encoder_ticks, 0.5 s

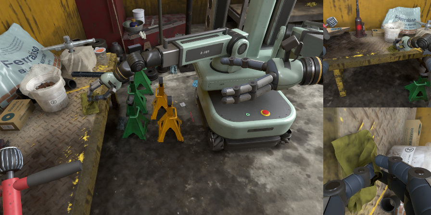R joints 68 93 55 -16 -37 19, 261 -815 511, 15 -83 -53, 9 -52 85, 0, tips 0 -7 147, 12 5 148, -12 5 148. L joints -29 106 244 76 -81 19, 540 -370 759, -27 -95 -18, -96 28 0, 126, tips 0 75 145, 12 -74 147, -12 -74 147. Torso joints 106. Camera 916 -546 1024, -73 3 -68, 8 100 -4
2825,3108,55,1862,1628,2268,0,0,-7,147,12,5,148,-12,5,148,1719,3259,244,2918,1129,2260,126,0,75,145,12,-74,147,-12,-74,147,106

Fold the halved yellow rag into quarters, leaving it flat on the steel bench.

2833,3128,57,1879,1611,2248,0,0,8,140,12,-6,143,-12,-9,142,1719,3258,244,2918,1129,2260,126,0,75,145,12,-74,147,-12,-74,147,106
